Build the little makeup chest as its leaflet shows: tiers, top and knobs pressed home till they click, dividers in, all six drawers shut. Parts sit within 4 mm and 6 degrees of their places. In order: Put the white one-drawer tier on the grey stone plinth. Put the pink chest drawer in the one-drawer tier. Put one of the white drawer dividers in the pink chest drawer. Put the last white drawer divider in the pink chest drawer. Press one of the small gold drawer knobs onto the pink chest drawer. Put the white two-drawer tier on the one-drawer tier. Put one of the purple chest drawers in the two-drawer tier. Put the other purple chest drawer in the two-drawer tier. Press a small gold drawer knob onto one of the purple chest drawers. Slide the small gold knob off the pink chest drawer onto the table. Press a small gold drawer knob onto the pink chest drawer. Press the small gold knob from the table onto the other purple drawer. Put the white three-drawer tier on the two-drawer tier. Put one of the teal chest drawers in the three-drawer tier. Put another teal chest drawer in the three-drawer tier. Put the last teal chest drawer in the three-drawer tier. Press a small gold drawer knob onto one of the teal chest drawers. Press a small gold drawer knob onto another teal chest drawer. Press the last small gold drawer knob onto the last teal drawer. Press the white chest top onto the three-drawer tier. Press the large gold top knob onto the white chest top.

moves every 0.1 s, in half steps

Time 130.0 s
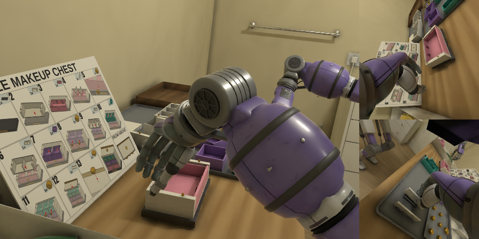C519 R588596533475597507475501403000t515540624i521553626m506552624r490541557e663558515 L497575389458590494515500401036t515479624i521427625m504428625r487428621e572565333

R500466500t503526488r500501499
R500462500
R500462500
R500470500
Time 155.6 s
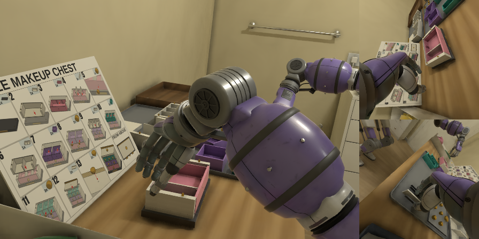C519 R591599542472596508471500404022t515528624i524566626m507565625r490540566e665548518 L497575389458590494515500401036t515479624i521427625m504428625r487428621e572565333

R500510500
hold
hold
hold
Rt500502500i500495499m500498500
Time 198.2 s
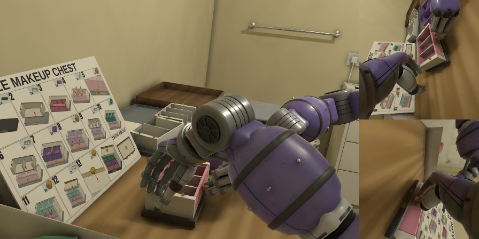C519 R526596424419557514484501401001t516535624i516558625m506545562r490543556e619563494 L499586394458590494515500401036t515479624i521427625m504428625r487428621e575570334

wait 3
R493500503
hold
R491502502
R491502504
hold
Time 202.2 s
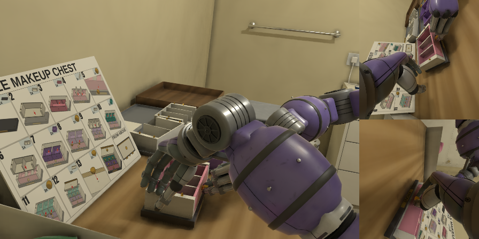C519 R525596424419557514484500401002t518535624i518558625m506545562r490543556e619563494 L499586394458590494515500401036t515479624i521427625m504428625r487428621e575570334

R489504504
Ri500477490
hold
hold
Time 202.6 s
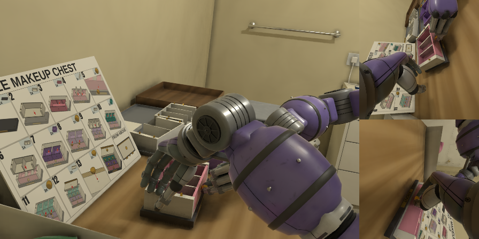C519 R525596424419557514484500401001t517535624i516558625m506545562r490543556e619563493 L499586394458590494515500401036t515479624i521427625m504428625r487428621e575570334

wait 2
R495504503
R497504503
R500504502
R501502502
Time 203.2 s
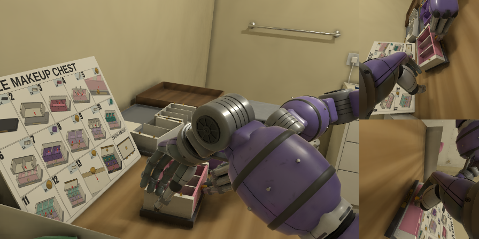C519 R525596424419557514484500401001t516535623i516559625m506545562r490543556e619563494 L499586394458590494515500401036t515479624i521427625m504428625r487428621e575570334

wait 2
R500502500t502515495i503482493
Rt501505499i501494498
Rt500499500i500501500
Rt500499500i500501500
Rt500498500i500501500
Rt501498500i500502500
Rt500494500i499506500m500500502r500499502
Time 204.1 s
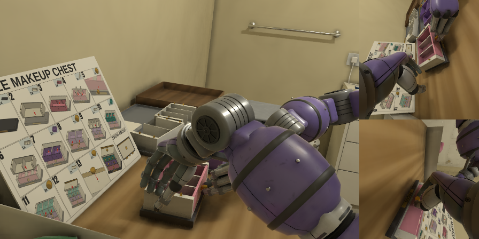C519 R525596424419557514484500401005t515533624i516562626m506545562r490543556e619563494 L499586394458590494515500401036t515479624i521427625m504428625r487428621e575570334

Rt500490500i499508499r500499505
Rm500499507r500499505
Rt499493501i500503500m500499504r500499506
Rt499495501m500499507r500499505
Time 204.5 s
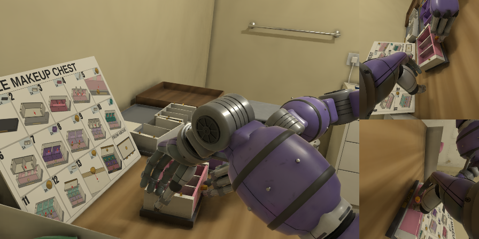C519 R525596424419557514484500401017t516524624i515570625m507544568r490541561e619563494 L499586394458590494515500401036t515479624i521427625m504428625r487428621e575570334

Rm500500505r500499504
Rm500500505
Rt498497500r500500501
Rr500500501
hold
Rt497498501
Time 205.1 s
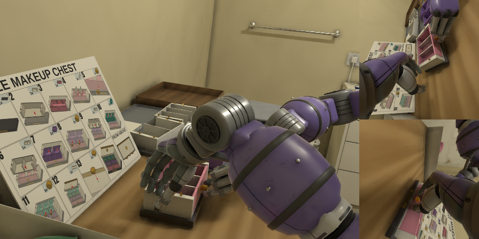C519 R525596424419557514484500401019t516523625i515570626m507543574r490540566e619563494 L499586394458590494515500401036t515479624i521427625m504428625r487428621e575570334

hold
hold
R506498501
R515494499t497499500
R526490496
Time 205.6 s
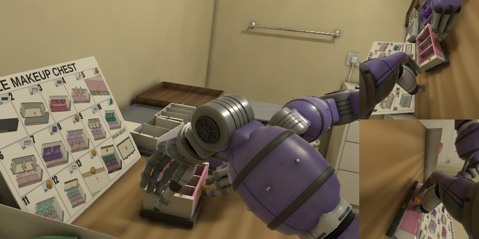C519 R527595424419557514483500401020t513521625i515570626m507543574r490540566e620564494 L499586394458590494515500401036t515479624i521427625m504428625r487428621e575570334

R532484493t501503499
R531478497
R527472500e507486516
R524468502
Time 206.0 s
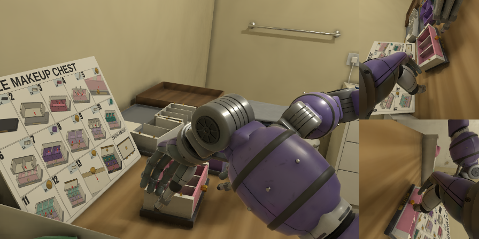C519 R534590423419557514484500401017t514524624i515570626m507543574r490540566e623563497 L499586394458590494515500401036t515479624i521427625m504428625r487428621e575570334

R520468503t501500500
R516472504
R512482503
R506492501
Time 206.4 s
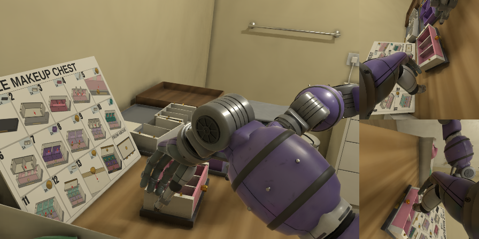C519 R537585424419557514484500401017t515524624i515570626m507543574r490540566e624560500 L499586394458590494515500401036t515479624i521427625m504428625r487428621e575570334

hold
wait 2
Rt500499500i500501500m500500501
Rt500491502i501510502m499501512r500499505
Rt500479502i502523501m498510532r499501524
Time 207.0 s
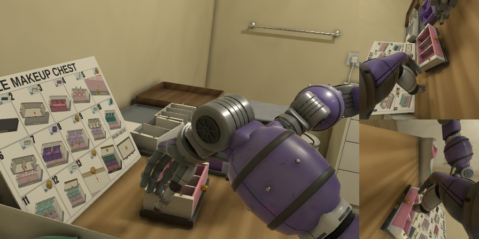C519 R537585424419557514484500401025t515519625i515576627m506543581r490539569e624560500 L499586394458590494515500401036t515479624i521427625m504428625r487428621e575570334

Rt500470500i504530499m496538547r498527550
Rt500473497i502524497m497559537r498554550
Ri504514497m500551517r498563528
Rm501525502r500536506
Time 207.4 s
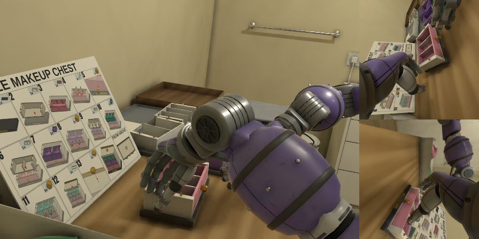C519 R537585424419557514484500401096t515490624i520605624m503601626r487596624e624560500 L499586394458590494515500401036t515479624i521427625m504428625r487428621e575570334

Rt500497499m501510499r500518497
Rm500504500r500507498
hold
hold
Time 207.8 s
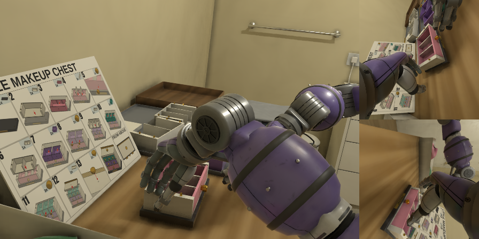C519 R537585424419557514484500401096t515488623i521606624m504607625r488606621e624560500 L499586394458590494515500401036t515479624i521427625m504428625r487428621e575570334

R499496504499508498500r500501500
R498494510495518495500 L502500499
R497492514494526492500 L505498497
R496492518494532490500 L507496496
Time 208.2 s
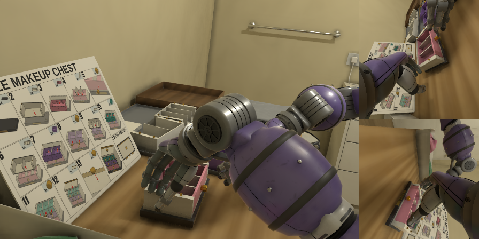C519 R537584427424561523469498405096t515488623i521606624m504607625r488607621e623562498 L500586394458590494515500401036t515479624i521427625m504428625r487428621e575570334

R494488519494534490500 L507496496
R495488519492534490500 L507496496
R495490519493536488500 L507494497
R495490519493536488500 L507496497
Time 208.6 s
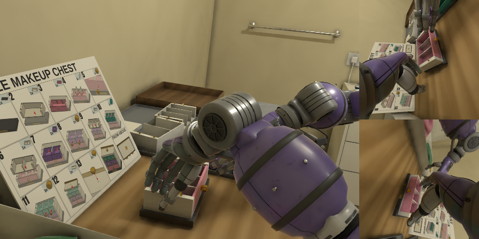C519 R536582432438569537446497416096t515488623i521606624m504607625r488607621e620564494 L501585393458590494515500401036t515479624i521427625m504428625r487428621e576571333

R493488521494536490500 L507496497
R493488521494534490500 L507496497
R494490519492534490500 L507494497
R495490519492536490500e476492480 L505496497
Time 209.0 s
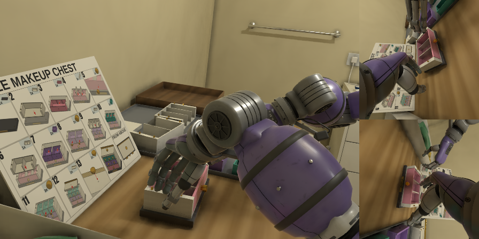C519 R535580436454576547426497433096t515488623i521606624m504607625r488607621e616565490 L503584392458590494515500401036t515479624i521427625m504428625r487428621e576571332

R495490521492536490500 L505496497
R493492521492534492500 L507496496
R493494523491534494500 L507496496
R493492523489536495500 L507498496
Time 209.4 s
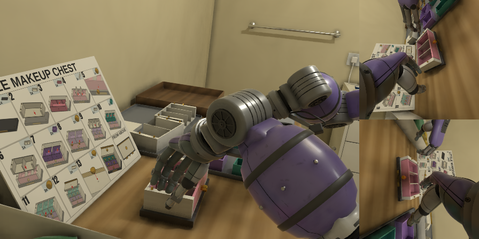C519 R535579441472581551411498455096t515488623i521606624m504607625r488607621e612563486 L504583392458590494515500401036t515479624i521427625m504428625r487428621e577571331

R495494523489534495500 L507498497
R495494523488534497500 L507496497
R495494523488534497500 L507496497
R495494523488536499500 L507496497
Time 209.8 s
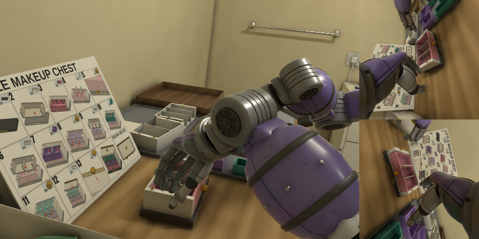C519 R534578446487586549402497479096t515488623i521606624m504607625r488607621e609564482 L505582391458590494515500401036t515479624i521427625m504428625r487428621e577571330

R495494523488536499500 L505494497
R495494523488534499500 L507494497500502500500
R497494524488534497500 L507494496
R497494524488536499500 L507496496
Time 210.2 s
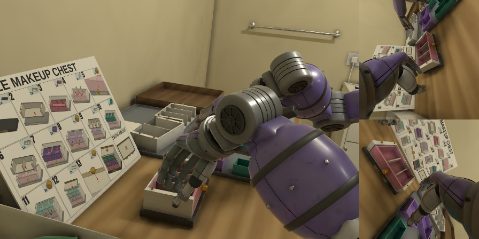C519 R534577451500591542400497506096t515488623i521606624m504607625r488607621e607563479 L507581390458590494514500401036t515479624i521427625m504428625r487428621e578571328

R497496524488534499500 L505496495
R496498526487534501500e493492494 L505496497
R496498526489534504500 L507496497
R497498524491532504500 L507496497
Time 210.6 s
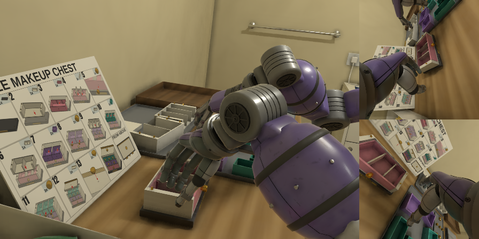C519 R533576456508594532405497531096t515488623i521606624m504607625r488607621e605562477 L508580389458590494514500401036t515479624i521427625m504428625r487428621e578571327

R499500514494520501500
R501500504498508500500
hold
hold
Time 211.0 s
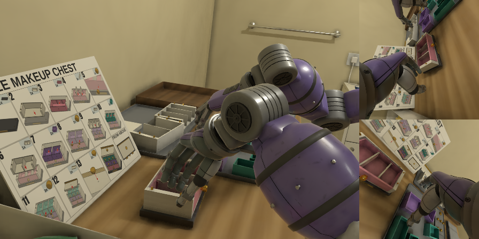C519 R534576457510595530407498537096t515488623i521606624m504607625r488607621e605562476 L508580389458590494514500401036t515479624i521427625m504428625r487428621e578571327

R498500510495514503500 L504498499
R497500522490528506500 L507496497e501504502
R498502526490534508500 L507496496
R498502526490536508500 L507496497
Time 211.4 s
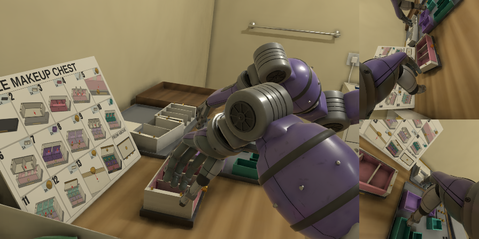C519 R533576462511597522417497555096t515488623i521606624m504607625r488607621e605563476 L510579389458590494514500401036t515479624i521427625m504428625r487428621e579572327

R498502524492534508500 L505496497
R498502524492534508500e499492504 L507496497
R498504524490534508500e498470524 L507496496
R500502527490536508500e498458534 L505496495
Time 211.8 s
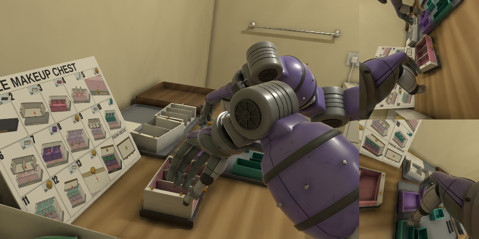C519 R533577466509599512434497575096t515488623i521606624m504607625r488607621e604560477 L511578388458590494514500401036t515479624i521427625m504428625r487428621e579572326

R500502527492536508500e499462531 L505496497
R498504526491536510500e498468524 L505496497
R498506526491534510500e502474519 L507494497
R498506524493532511500e501478515 L507494497499500498500
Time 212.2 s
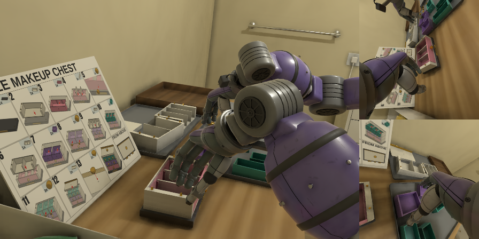C519 R533578472504600505456498590096t515488623i521606624m504607625r488607621e604553482 L512577387458590494514500401036t515479624i521427625m504428625r487428621e579572325

R500504525495534511500e501480513 L507496496
R500506525495536511500e499482512 L507496496
R500506525497534512500e500480510 L507494497
R501508523499534512500e500480508 L507496497
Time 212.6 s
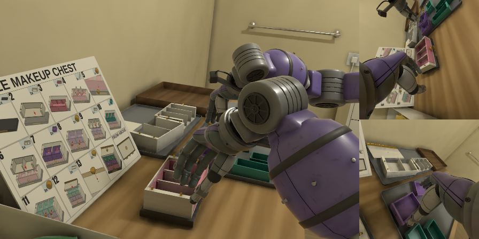C519 R532579477496600502481497598096t515488623i521606624m504607625r488607621e605549485 L514576387459591494514499401036t515479624i521427625m504428625r487428621e579572325

R499506522499534512500e499480506 L507496497
R499508520499534512500e497486503 L507498497
R499508520501534513500e498486501 L507496497
R501510521501536513500e496488499 L507496497
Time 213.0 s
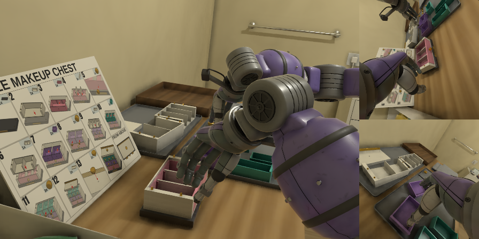C519 R532581482487599505507496600096t515488623i521606624m504607625r488607621e604546486 L515575386459591494514499401036t515479624i521427625m504428625r487428621e580572324

R501508523499536514500e496488499 L507496496
R501508521499534512500e498490500 L507496496
R501506523501534513500e497490497 L507494497
R501508521501532513500 L507496497
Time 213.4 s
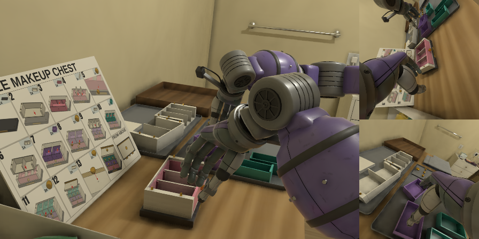C519 R532583487479597509533498594096t515488623i521606624m504607625r488607621e603543485 L517574385459591494514499401036t515479624i521427625m504428625r487428621e580572323

R500506518500526510500e497496495 L507496497
R499506512499518506500
R499502506499510504500
hold
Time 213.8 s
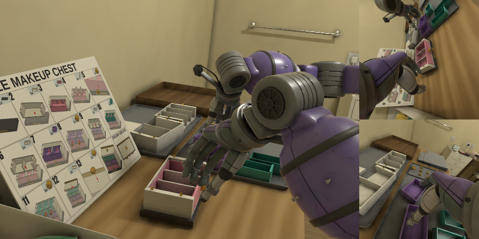C519 R532584489476596511544501590096t515488623i521606624m504607625r488607621e603543485 L518574385459591494514499401036t515479624i521427625m504428625r487428621e580572322

hold
hold
Le499492487
Le497472467
Le496456454
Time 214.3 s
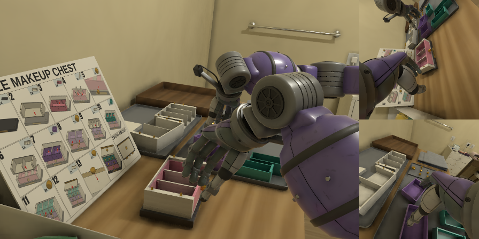C519 R532584489476596511544501590096t515488623i521606624m504607625r488607621e603543485 L518574385459591493514499401036t515479624i521427625m504428625r487428621e580569319

Le497450452
Le498450456
Le498450463
Le498448465
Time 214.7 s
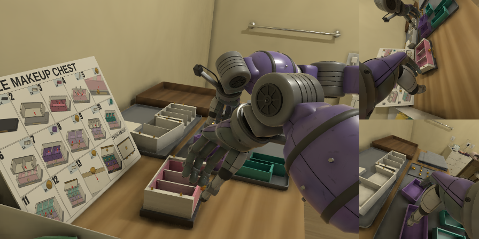C519 R532584489476596511544501590096t515488623i521606624m504607625r488607621e603543485 L518574385459591493514499401036t515479624i521427625m504428625r487428621e579558310

hold
Le500486490
hold
hold
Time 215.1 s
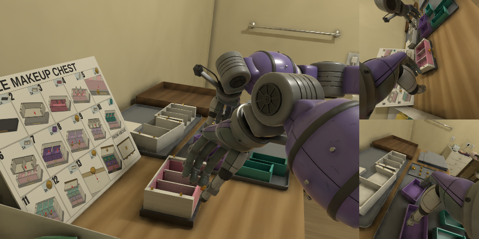C519 R532584489476596511544501590096t515488623i521606624m504607625r488607621e603543485 L518574385459591493514499401036t515479624i521427625m504428625r487428621e579553307

hold
B503500500
B513500500
B528500500
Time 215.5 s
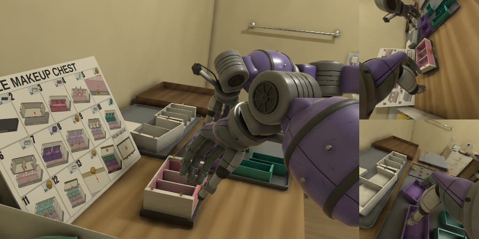C519 R529583489476596511543501590096t515488623i521606624m504607625r488607621e601543485 L515574386458591494514500401036t515479624i521427625m504428625r487428621e577553308

L494504501500500500500 B543500500
B554500500
L496502501 B559500500
B558500500
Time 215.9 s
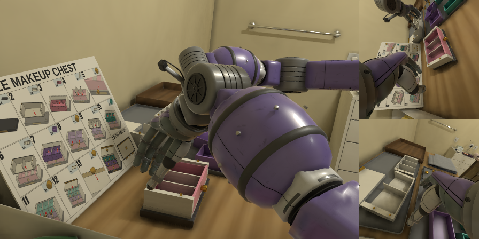C519 R507584496476596511544501590096t515488623i521606624m504607625r488607621e581543491 L492574392458591494514500401036t515479624i521427625m504428625r487428621e557553314

B553500501
B543500501
B531500500
B515500500
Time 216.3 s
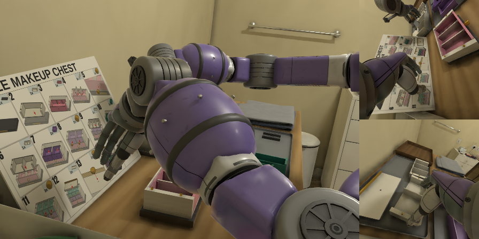C519 R490584501476597511543501590096t515488623i521606624m504607625r488607621e562543496 L476575397459591494514499401036t515479624i521427625m504428625r487428621e538553319

hold
hold
hold
hold
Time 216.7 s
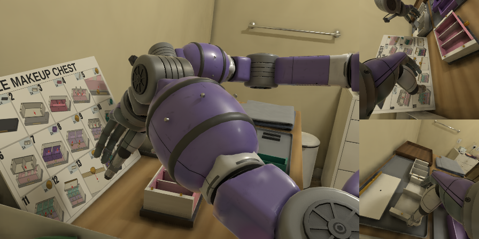C519 R491584501476596511543501590096t515488623i521606624m504607625r488607621e561543497 L477574397458591494514500401036t515479624i521427625m504428625r487428621e538553319

hold
hold
hold
hold
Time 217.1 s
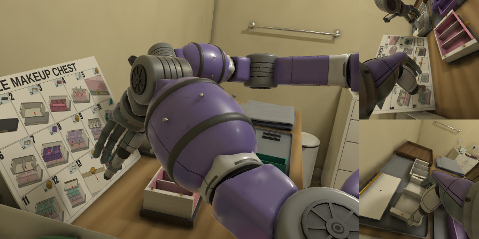C519 R491584501476596511543501590096t515488623i521606624m504607625r488607621e561543497 L477574397458591494514500401036t515479624i521427625m504428625r487428621e538553319

R498506501
R496512501
R494520501
R491524502
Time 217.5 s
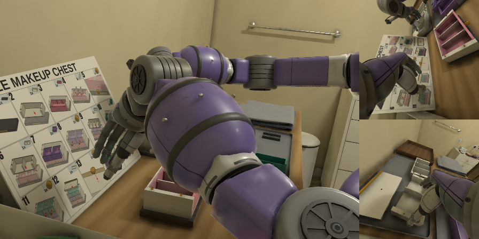C519 R489587501476596511543501590096t515488623i521606624m504607625r488607621e561544496 L476574397458591494514500401036t515479624i521427625m504428625r487428621e538553319

R491526502500502498500
R491526502
R494526501
R496528501
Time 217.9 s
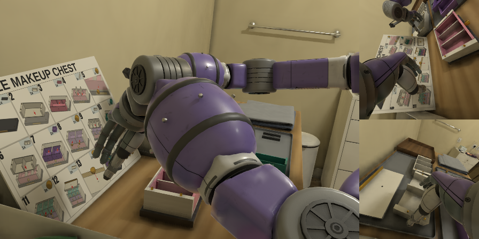C519 R488592501477597511544500590096t515488623i521606624m504607625r488607621e560546493 L476574397458591494514500401036t515479624i521427625m504428625r487428621e538553319

R500528502
R500526500
R500520500
R500516500
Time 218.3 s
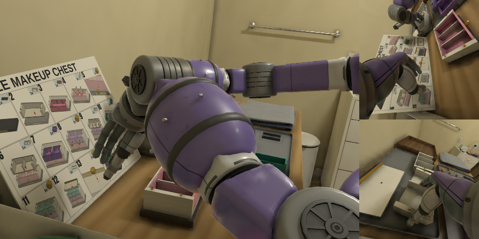C519 R488598502477597511544500590096t515488623i521606624m504607625r488607621e560549492 L476574397458591494514500401036t515479624i521427625m504428625r487428621e538553319

R500508500
hold
hold
Rt500510502i500495502m500495500r500494500
hold
